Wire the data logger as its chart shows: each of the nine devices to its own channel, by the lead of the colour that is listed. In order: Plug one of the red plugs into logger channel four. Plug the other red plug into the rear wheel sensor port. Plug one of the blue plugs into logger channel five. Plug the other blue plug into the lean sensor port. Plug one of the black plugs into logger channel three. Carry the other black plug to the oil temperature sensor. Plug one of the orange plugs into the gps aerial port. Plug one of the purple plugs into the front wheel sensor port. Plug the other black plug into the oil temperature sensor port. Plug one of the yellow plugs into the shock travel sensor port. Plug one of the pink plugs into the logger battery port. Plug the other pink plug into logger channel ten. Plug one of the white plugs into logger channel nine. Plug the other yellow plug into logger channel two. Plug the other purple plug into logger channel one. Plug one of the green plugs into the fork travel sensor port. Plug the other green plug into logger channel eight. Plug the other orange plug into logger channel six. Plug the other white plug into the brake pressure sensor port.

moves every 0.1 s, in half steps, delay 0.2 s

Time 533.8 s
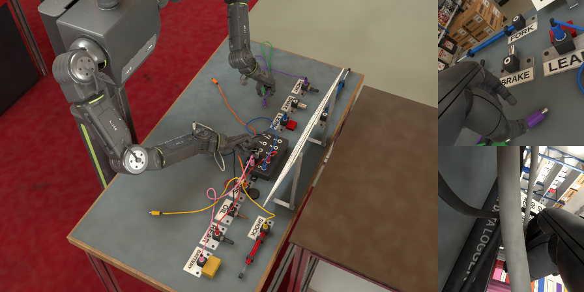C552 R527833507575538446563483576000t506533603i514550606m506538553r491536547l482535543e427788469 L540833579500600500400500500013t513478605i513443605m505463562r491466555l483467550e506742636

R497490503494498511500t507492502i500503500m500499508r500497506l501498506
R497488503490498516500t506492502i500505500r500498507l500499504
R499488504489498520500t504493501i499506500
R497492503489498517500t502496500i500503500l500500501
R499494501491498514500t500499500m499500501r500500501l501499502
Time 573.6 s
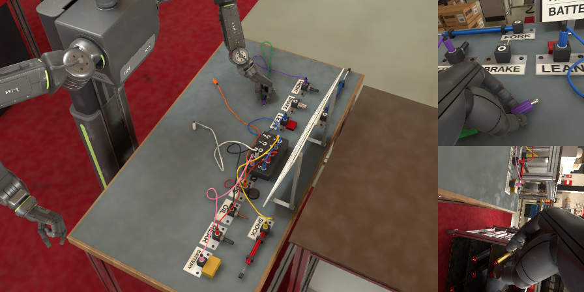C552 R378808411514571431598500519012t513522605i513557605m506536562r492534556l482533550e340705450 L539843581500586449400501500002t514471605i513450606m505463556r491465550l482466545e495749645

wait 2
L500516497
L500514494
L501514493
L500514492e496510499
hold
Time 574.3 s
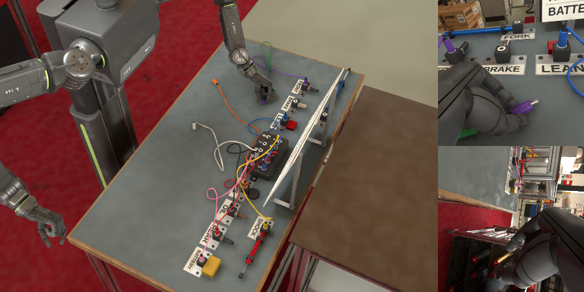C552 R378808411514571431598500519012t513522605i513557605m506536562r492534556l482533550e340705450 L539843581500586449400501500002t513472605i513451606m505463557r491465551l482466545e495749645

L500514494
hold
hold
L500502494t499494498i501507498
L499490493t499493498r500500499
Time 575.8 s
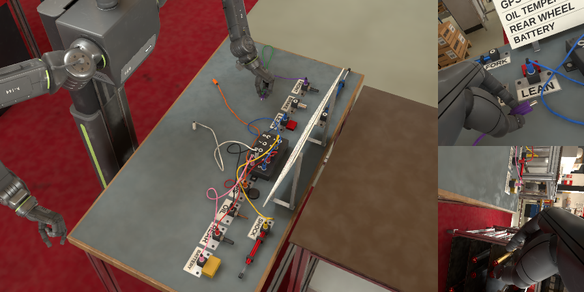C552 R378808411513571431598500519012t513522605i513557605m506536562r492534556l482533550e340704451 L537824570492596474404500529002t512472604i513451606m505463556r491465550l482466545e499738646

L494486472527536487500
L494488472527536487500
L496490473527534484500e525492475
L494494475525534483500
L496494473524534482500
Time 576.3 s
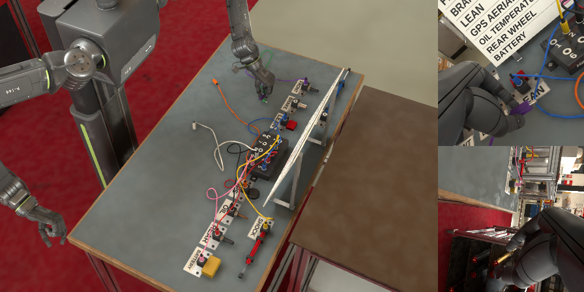C552 R378808411513571431598500519012t513522605i513557605m506536562r492534556l482533550e340705451 L536819564498600496415500553002t512472604i513451606m505463556r491465550l482466545e503737641

L497496475524536482500
L496496476523536480500
L494498477521536479500
L493500479520534477500
L493502476518534476500
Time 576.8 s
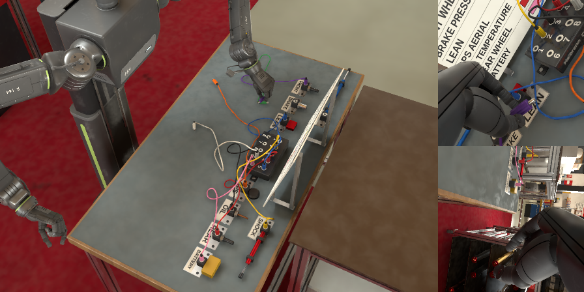C552 R378808411513571431598500519012t513522605i513557605m506536562r492534556l482533550e340705451 L536817559512599511431500572002t512472604i513451606m505463556r491465550l482466545e507736637

L493504476517534475500
L493504476516536473500
L494504477516536473500e513502479
L494506477513536473500
L496506479511536472500
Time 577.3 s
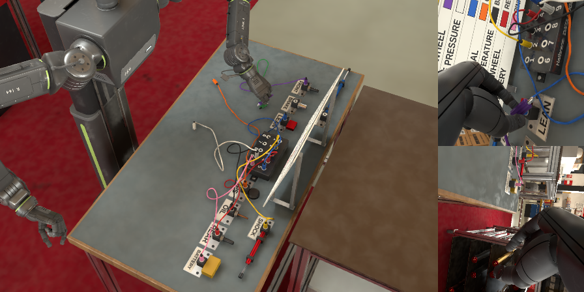C552 R378808411513571431598500519012t513522605i513557605m506536562r492534556l482533550e340705451 L535815554537591519455500589002t512472604i513451606m505463556r491465550l482466545e510738631

L494506480509536472500
L496506482509534472500
L497508483506534472500
L497510483504536470500
L499512484503536472500t502493498i501507498
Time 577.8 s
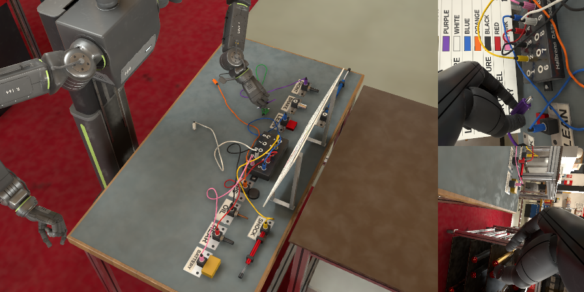C552 R378808411513571431598500519012t513522605i513557605m506536562r492534556l482533550e340705451 L535815548559580512480500598002t512472604i513451606m505463556r491465550l482466545e511739629

L499512484501536470500e499508499
L499514484500536472500
L500516483499538470500
L501516482497538472500
L503516483496538473500t499493498
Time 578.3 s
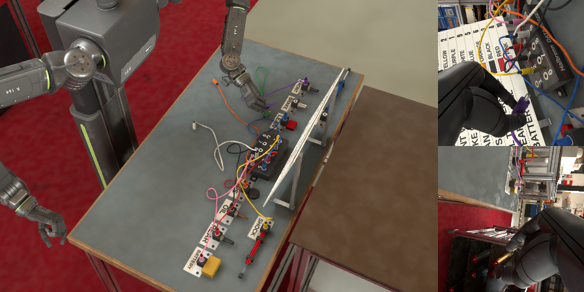C552 R378808411513571431598500519012t513522605i513557605m506536562r492534556l482533550e340705451 L536815544576564494508500600002t514472604i513451606m505463556r491465550l482466545e511742629

L503518483493536473500
L506520483493536473500
L509520480492538475500
L510522479490540476500e500520489
L513526473490540479500
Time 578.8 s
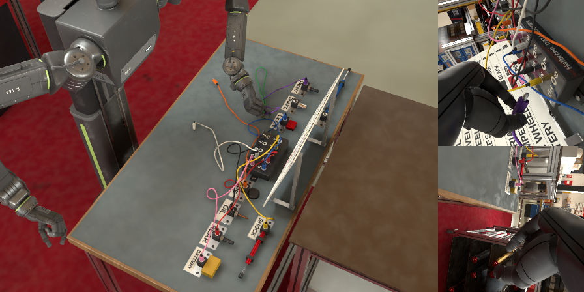C552 R378808411513571431598500519012t513522605i513557605m506536562r492534556l482533550e340705451 L537817538583547469535500594002t514471604i513450606m505463556r491465550l482466545e509746629

L521536465492540483500
L531544455494536489500
L540548452496524493500
L544548453t498493498i501508497
L538536465500504500500
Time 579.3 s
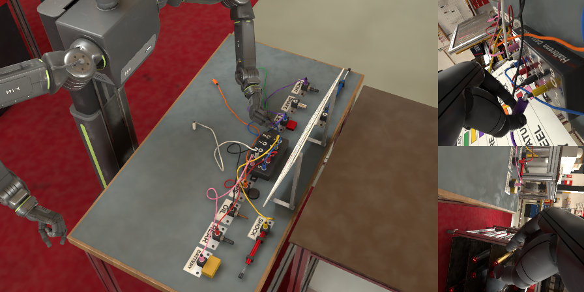C552 R378808411513571431598500519012t513522605i513557605m506536562r492534556l482533550e340705451 L541822530577535446558500582002t514471604i513450606m505463556r491465550l482466545e511750623

L530522476
L517512489
hold
hold
hold
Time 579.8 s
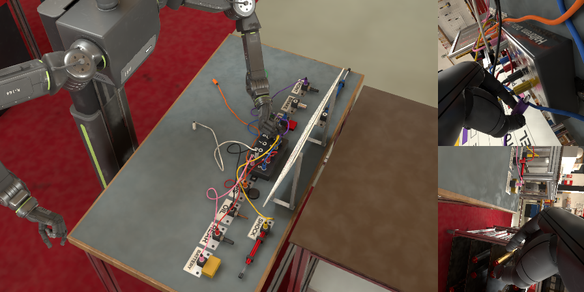C552 R378809411513571431598500519012t513522605i513557605m506536562r492534556l482533550e340705450 L548828524575535443560500580002t512472604i513451606m505463556r491465550l482466545e514754611

hold
hold
hold
L500508503
L501514501
L504516499
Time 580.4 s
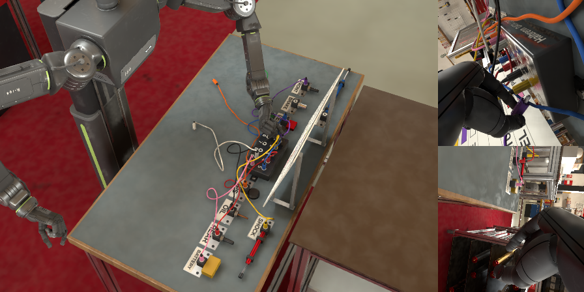C552 R378809411513571431598500519012t513522605i513557605m506536562r492534556l482533550e340705450 L548828524575535444560500580002t512472604i513451606m505463556r491465550l482466545e514754611

L508514494
L511510492
L511506492
L508504494
L507504499
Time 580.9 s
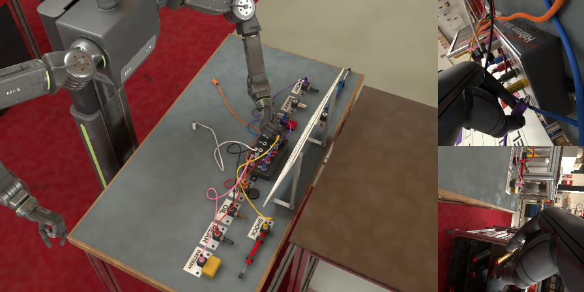C552 R378809411513571431598500519012t513522605i513557605m506536562r492534556l482533550e340705450 L550830523575535444560500580002t512472604i513451606m505463556r491465550l482466545e514756608

L504506501
L501510501t501493498i501507498
hold
hold
hold
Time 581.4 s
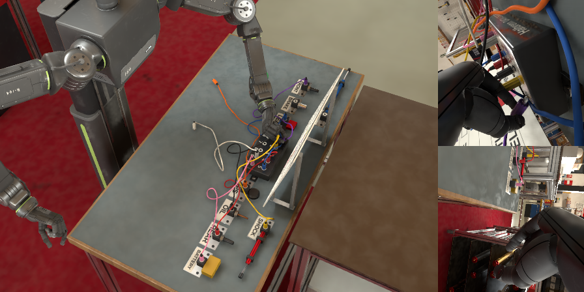C552 R378809411513571431598500519012t513522605i513557605m506536562r492534556l482533550e340705450 L551831522575535444560500580002t511472604i513451606m505463556r491465550l482466545e514756606

hold
L497498506
L493492510500498500500
L480484520504492504500
L463478528506486508500
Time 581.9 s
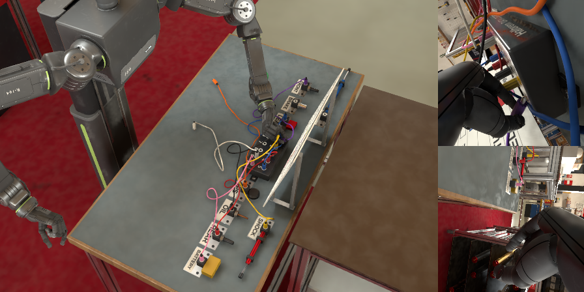C552 R378809411513571431598500519012t513522605i513557605m506536562r492534556l482533550e340705450 L551831522575535444560500580002t511472604i513451606m505463556r491465550l482466545e514756607

L448476530510480516500e484484569
L442478527511474520500
L438484520511470525500
L438492517511470528500
L441500517511468528500
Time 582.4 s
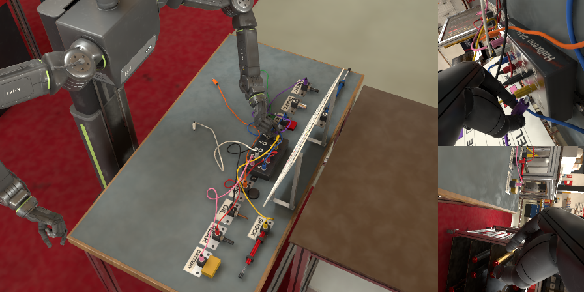C552 R378808411514571431598500519012t513522605i513557605m506536562r492534556l482533550e340705450 L542827528578545457548500588002t512472604i513451606m505463556r491465550l482466545e511754620

L443510520511468528500
L445514515510466530500e511486486
L446516514510466530500
L448518513508466531500
L449520514506468531500
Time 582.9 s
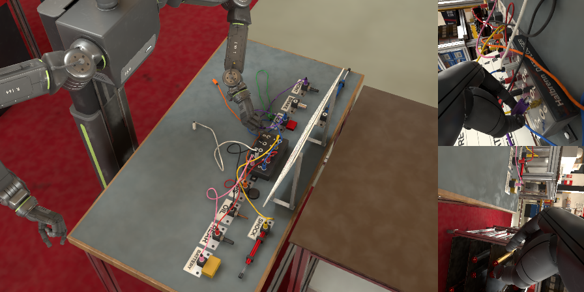C552 R378808411513571431598500519012t513522605i513557605m506536562r492534556l482533550e340704451 L530826532574564480525501597002t512472604i513451606m505463556r491465550l482466545e512751619

L450524513504468530500
L452534508501468530500
L455546506501470527500
L462556504499474524500
L472558506499480518500e492532480
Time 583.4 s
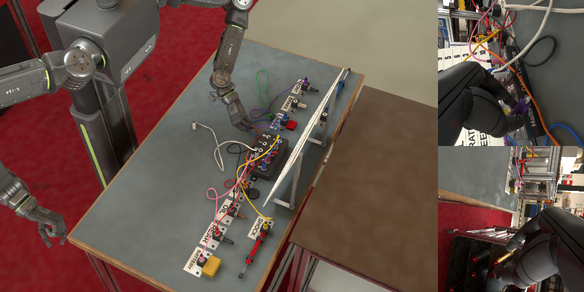C552 R378808411513571431598500519012t513522605i513557605m506536562r492534556l482533550e340704450 L519831534559580500500500600002t512472604i513451606m505463556r491465550l482466545e512754616

L482556504499486513500
L490544504
L496532504t501495499i501506499
Lt500498500i500502500
Lt500501500i500499500
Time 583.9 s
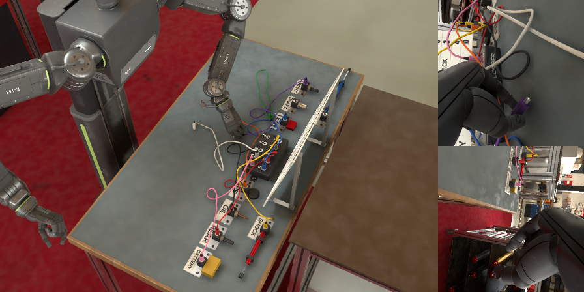C552 R378808411513571431598500519012t513522605i513557605m506536562r492534556l482533550e340705451 L514841535550586506488500599002t512472604i513451606m505463556r491465550l482466545e510760613

L499510501t500501500
Lt500502499i500498499
Lt501502500i500497500
Lt500505500i499492500m500500501r500500501l500500501
Lt501505500i499491500m500501503r500501502
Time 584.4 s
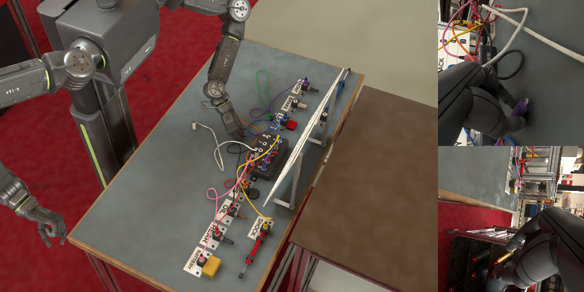C552 R378808411513571431598500519012t513522605i513557605m506536562r492534556l482533550e340705451 L513842535550586506488500599005t511474605i513450606m505463556r491465550l482466545e510760613

Li499491500m500501504r500501504
Lt501500500m500500504l500500501
L501506501i500497500m500500502l500500501
L500498503m500500502r500500502l500500501
L499486501t501496499i501503499r500500501l501501503
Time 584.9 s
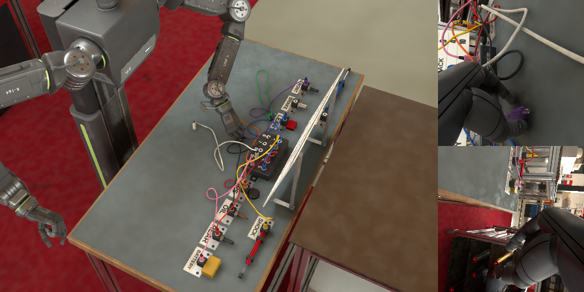C552 R378808411514571431598500519012t513522605i513557605m506536562r492534556l482533550e340705451 L513842535550586506488500599014t512479604i512440605m505464561r492466554l482466547e510760613

L499470501t501493499i501507499m500500499r500499499l501501501
L499462501t500501500i500501500m500500501r500500501l500501502
L499472501t499500500i500500501r500500501l500500501
Lt499504501i499500501
L501502501t500502500
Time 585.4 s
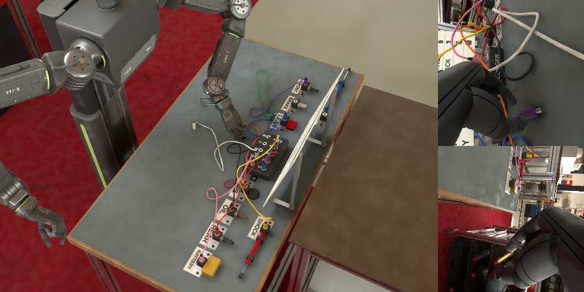C552 R378808411513571431598500519012t513522605i513557605m506536562r492534556l482533550e340705451 L513836535550586506488500599009t513475604i513443605m505464561r492466555l482467549e511757615

hold
hold
hold
hold
L499508501
L500512503
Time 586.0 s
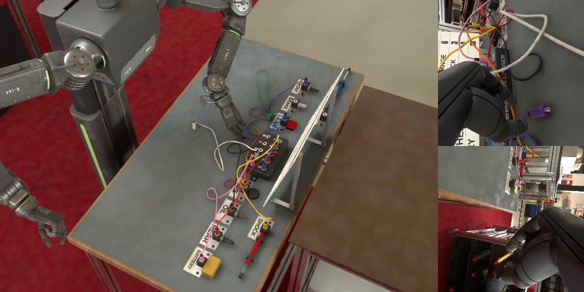C552 R378808411513571431598500519012t513522605i513557605m506536562r492534556l482533550e340705451 L513835535550586506488500599011t513478604i512444606m505464562r492466556l482467550e511757616

hold
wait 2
L499506501
L500494503
L503480503499496501500t500498501i500504500e507480504
L511460503494490506500t500496501i501506500
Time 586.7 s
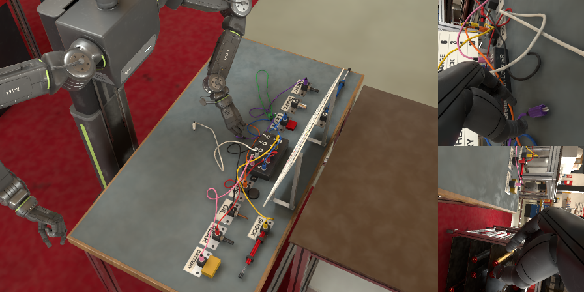C552 R378808411513571431598500519012t513522605i513557605m506536562r492534556l482533550e340705451 L513835535550586506488500599011t513478604i512444606m505464562r492466556l482467550e511757615

L523448503490484510500t500495500i501507500
L534450503486476514500t500494500i501507500
L541462504483470517500t500494500i501507500
L545474506482466516500t500495500i501507500
L547482507479466516500t500494500i501506499
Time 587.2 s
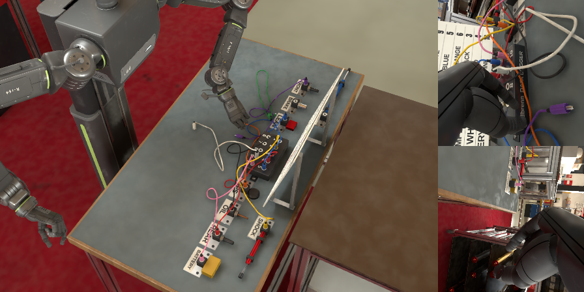C552 R378808411514571431598500519012t513522605i513557605m506536562r492534556l482533550e340705450 L518825536543590506477505597002t513472605i513451606m505464563r492466556l482467550e512750620

L547490507477466514500t500494500i500504499
L547496507476466513500t500497499i500504499
L545502506476466510500t500494498i500505498m500500498r500500498l500500499
L545508506476466510500t501495498i501505499e494508508
L544514507475466508500t501494498i501505498m500500497r500500497l500500498
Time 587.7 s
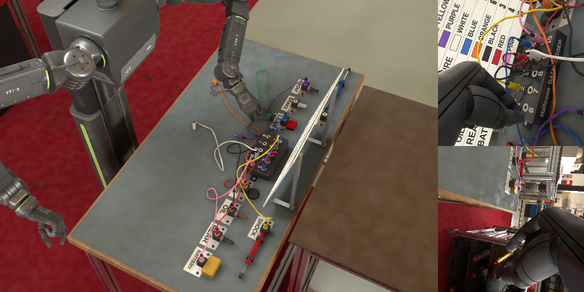C552 R378808411514571431598500519012t513522605i513557605m506536562r492534556l482533550e340704450 L528820537532595500452516586000t512467605i514457605m505464563r492466556l482467550e511750624

L544518507473466507500
L542524509473466504500t500495499i500504499m500500498r500500498l500499498
R499506501 L544530507475466503500t500496499i499500500m500499500r500499500l500499500
L540542506476468501500i500499500m500500501r500500501l500500501
L535550504477470500500t501495499i500501500m500500502r500500502
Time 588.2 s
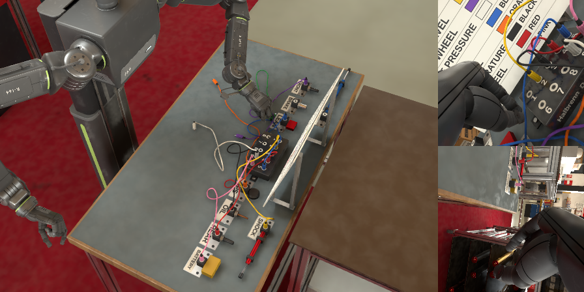C552 R378808411513571431598500519012t513522605i513557605m506536562r492534556l482533550e340705451 L536822537527596490433526569000t512468605i514460605m505464559r492466553l482467548e509753625

L523552503483480500500t501494498i501504499m500500501r500500501e490534482
L513550501490488499500
L504550501t501493498m500500499r500500499l501500499
L501554504i501505498m500500498r500500498
L501552501m500500498l500500498
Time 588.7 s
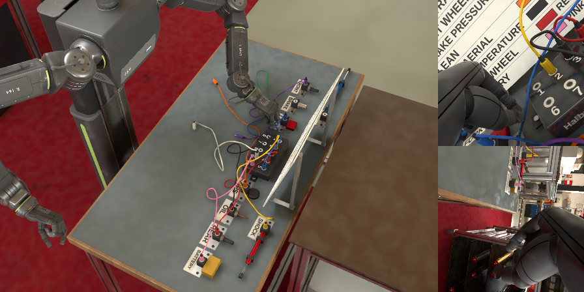C552 R378808411513571431598500519012t513522605i513557605m506536562r492534556l482533550e340704451 L543831538529594482421534550000t512466605i515458605m505463560r492466554l482467548e506761622

L504548499m500500498
L514534492r500499499
L525524486i500506498
L535514482
L541510479e514498469
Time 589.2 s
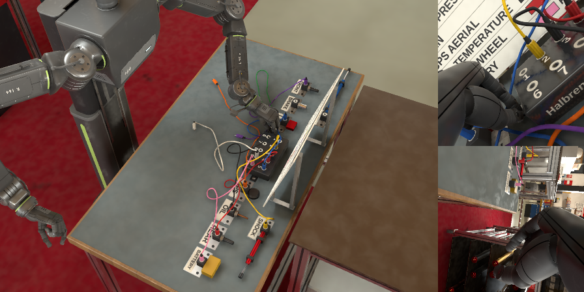C552 R378808411513571431598500519012t513522605i513557605m506536562r492534556l482533550e340704451 L545840537529594482421535550000t512466605i515457605m505463558r492466552l482467547e505765619

L544510479i502509497
L545514477l501499500
L548522477
L548526477t502482496
L545530483
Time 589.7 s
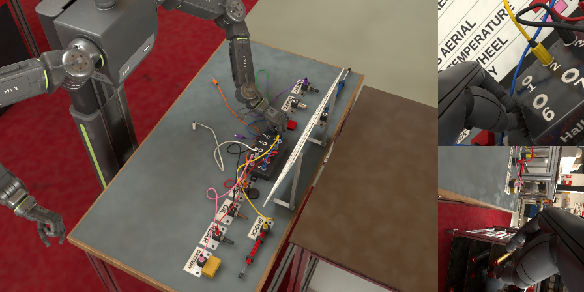C552 R377808411514571431598499519012t513522605i513557605m506536562r492534556l482533550e340704451 L551839533529594482421534550000t511477607i516465603m505463558r492465551l482467546e507765613

L542532486t503472496r500500499
L534532492
hold
hold
hold
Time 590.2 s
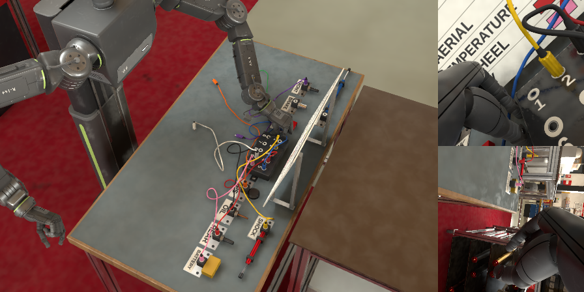C552 R377809411514571431598499519012t513522605i513557605m506536562r492534556l482533550e340705450 L556839530526595484419531551019t509497606i516466602m505463558r492465551l483466546e509764608

hold
L510524504
L497514511
L493504516494500492500
L491490514
